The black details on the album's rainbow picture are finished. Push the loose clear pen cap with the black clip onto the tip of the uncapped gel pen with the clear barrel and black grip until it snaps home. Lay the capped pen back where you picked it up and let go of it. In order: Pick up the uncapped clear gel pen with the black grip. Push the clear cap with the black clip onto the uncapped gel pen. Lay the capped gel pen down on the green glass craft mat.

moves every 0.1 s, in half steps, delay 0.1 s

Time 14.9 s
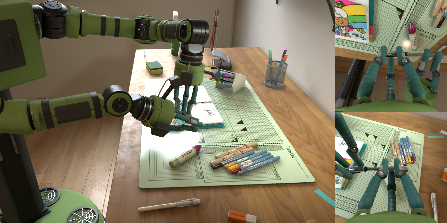C529 R521607418585546526550448431015e406578384 L514608439487599489577503436025e485564504

L505498486
hold
hold
hold
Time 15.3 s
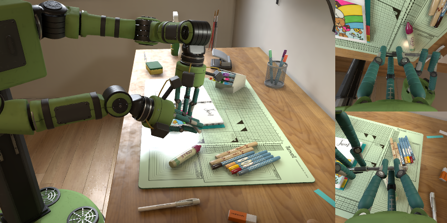C529 R521607417585546525549448431015e406578384 L515608437487599490576503435025e485564501

L499498506
L496500511
L496500511
L496500508
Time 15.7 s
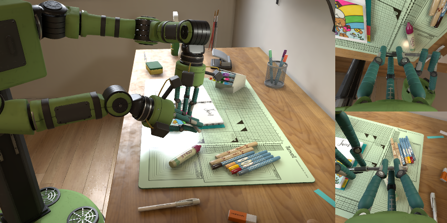C529 R521607418585546526550448431015e406578384 L514607438488599489577503436025e485564502

L498500504
hold
hold
R500502497498500501529
hold
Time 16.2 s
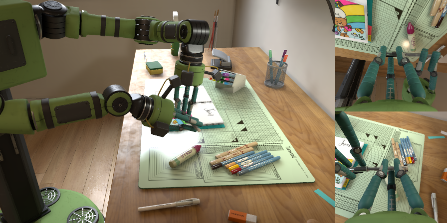C529 R521607419585546526550448431015e406578384 L514607438488599489577502436025e485564503

hold
hold
hold
hold
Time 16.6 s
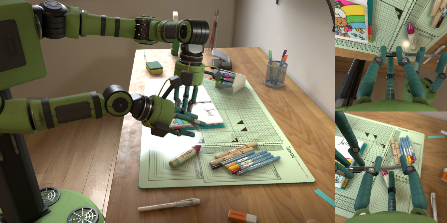C529 R521607418584547526550447431044e406578384 L514607439487599489577502436025e485564503

R486492495
R460478487
R430464473497496502500 L501504502502510499500
R403454463489486506500 L504510505504524495500
R399456458481474512500 L506520508507544490500
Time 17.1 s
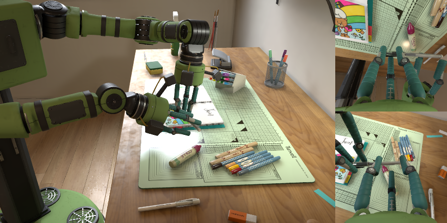C529 R518605417584547526550447432044e402579378 L514608439487599489577502436025e485564503

R413468463476466515500 L511530512509562486500
R438482474478470514500 L514536515511574484500
L516538518511580484500
R486498495494490505500 L516546518510576483500
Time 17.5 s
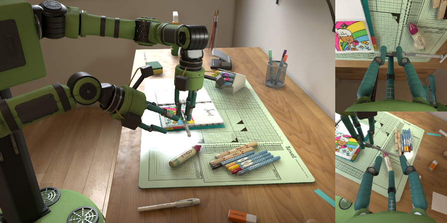C529 R501598410577556532563444447044e394574363 L516612440492600497552502415025e485565502

L515560516509568486500
L512572513506550488500
R500500500 L507576510
L505566506500512497500
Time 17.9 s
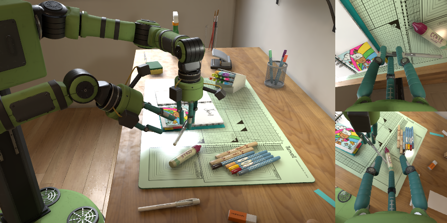C529 R499598410574558534567444451044e394572362 L518621443501600504515504401025e485568502

L502546503
L501526502500502500515e498502501
L500510500500500500500
hold
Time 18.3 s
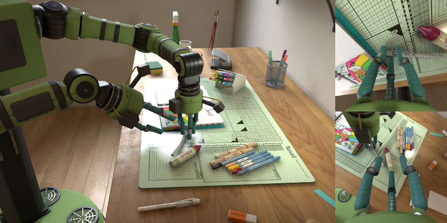C529 R499598410574558534567444451044e394572362 L519630444502600504509504401026e484571503

hold
hold
hold
L500478500500500500522
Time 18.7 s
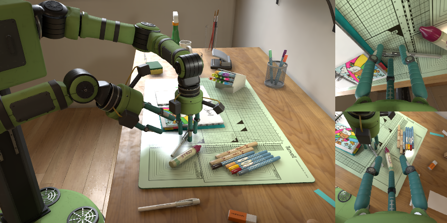C529 R499598410574558534567444451044e394572362 L519631444502600504510504401040e484570503

L500452500
L500422500
L500406500
L500406500
